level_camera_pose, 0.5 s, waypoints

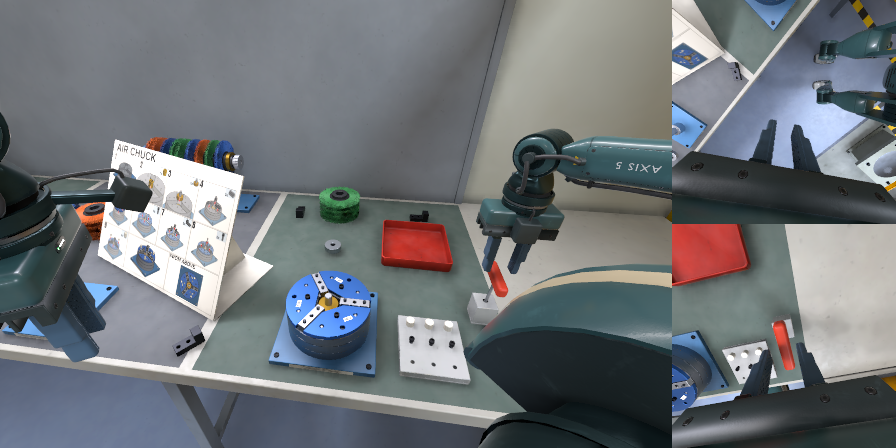R 298 375 416, -1 100 -4, 99 1 -13, 34. L -248 262 188, 0 100 0, 37 0 -93, 22. Base. Head -37 34. Camera 521, 0 57 82, 100 0 0
R574594354499600496599501487034 L438565297500600500537500407022 B500500500 E500500

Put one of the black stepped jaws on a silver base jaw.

R527592348498600497593501464034 L438566297
